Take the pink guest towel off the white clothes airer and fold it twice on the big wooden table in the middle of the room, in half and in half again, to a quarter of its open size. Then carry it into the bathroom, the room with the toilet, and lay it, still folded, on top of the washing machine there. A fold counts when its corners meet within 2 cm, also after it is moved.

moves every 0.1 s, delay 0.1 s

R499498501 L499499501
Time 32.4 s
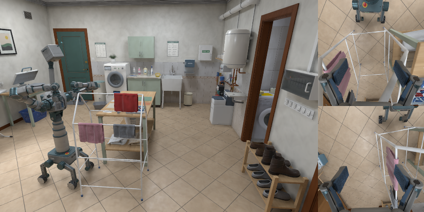C519 R261647654500600500521500598096e183602636 L263662747500600500522500598096e290626820

B499498501
B498494504
B496488508
B494482512
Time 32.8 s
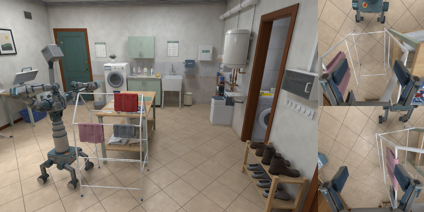C519 R261646654500600500520500598096e183602635 L262662746500600500521500598096e289626819

L498498498 B491476516
B490470520
B488465524
B486460527
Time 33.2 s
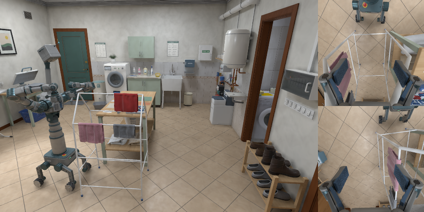C519 R260646648500600500515500599096e184602625 L257662740500600500516500599096e281626815

B485455530
B484451534
B482447537
B481444538
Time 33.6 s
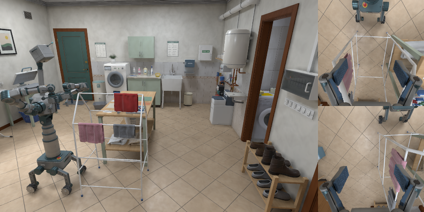C519 R260646637500600500505500600096e186602608 L247662728500600500506500600096e265626805

B481440540
B480438542
B479435544
B479433545
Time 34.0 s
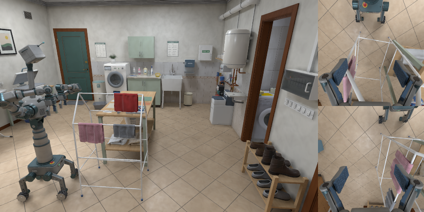C519 R262646623500600500493500600096e191602585 L237662712500600500494500600096e245626791

B478432545
B478431546
B478432546
B478433545
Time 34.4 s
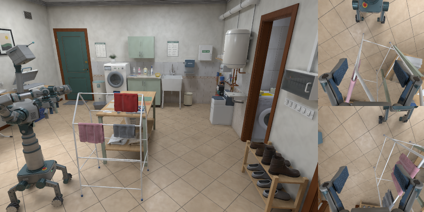C519 R265646606500600500479500598096e201602560 L228662691500600500480500598096e225626771

B478433545
B479434544
B480436544
B481439542
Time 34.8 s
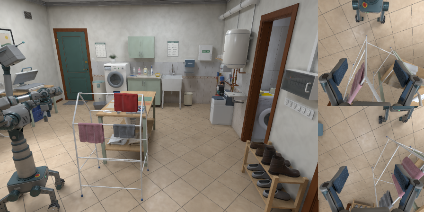C519 R271646591500600500465500594096e214602537 L223662670500600500466500594096e208626749

B481442539
B482446536
B483449535
B485453532
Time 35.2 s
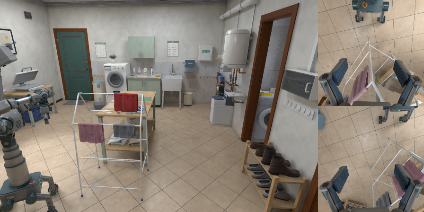C519 R278647579500600500454500589096e228602518 L220662652500600500455499589096e196626728

B486458528
B487463525
B489468522
R497498502 B491474518
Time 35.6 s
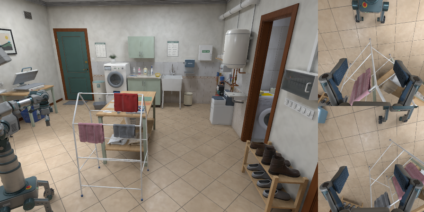C519 R283647571499600500447499585096e239602506 L220662639500600500448499585096e188626713

B493479514
B495485510
B497491506
hold
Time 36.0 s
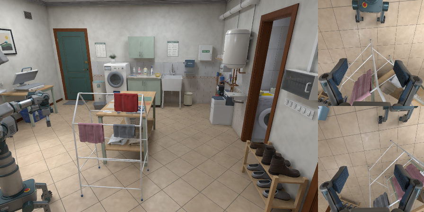C519 R286647568499600500444499583096e246601500 L220662633500600500444499583096e185626704

B501496503
B503491508
B505483514
B508476519
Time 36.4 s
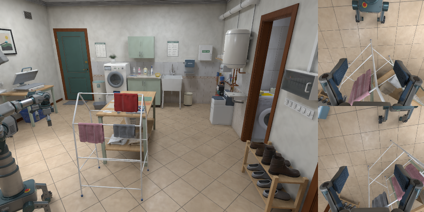C519 R287646570500600500442500582096e248602500 L220662634500600500443500582096e185626703

B510470524
B512465529
B514460534
B517455538
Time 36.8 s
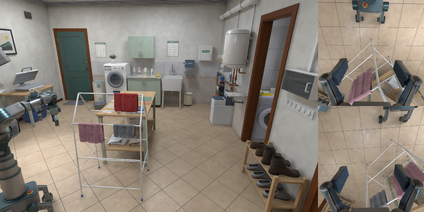C519 R301646571500600500436500577096e265602498 L229662629500600500437500577096e189626696

B518452542
B520447546
B521444548
B523440551
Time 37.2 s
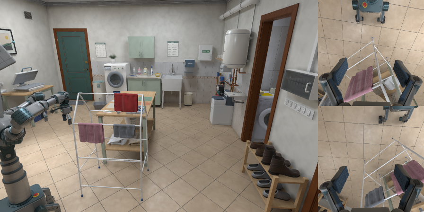C519 R321646577500600500426500568096e295602500 L243662625500600500427500568096e193626686

B524437553
B524435555
B525433557
B525434556
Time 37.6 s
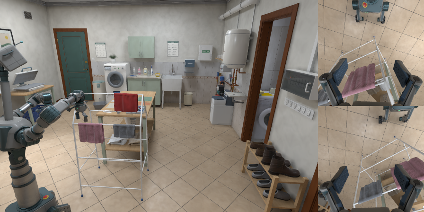C519 R346646588500600500416500554096e332602507 L260662622500600500417500555096e201626674

B526434556
B526434557
B525435556
B524437554
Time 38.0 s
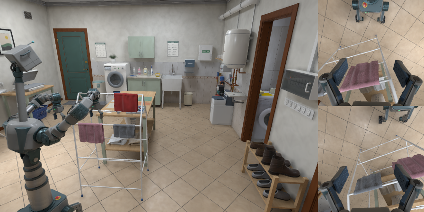C519 R370647603499600500408499539096e369602522 L280662622499600500408499540096e211626664

B523439551
B521442549
B520446546
B519450543
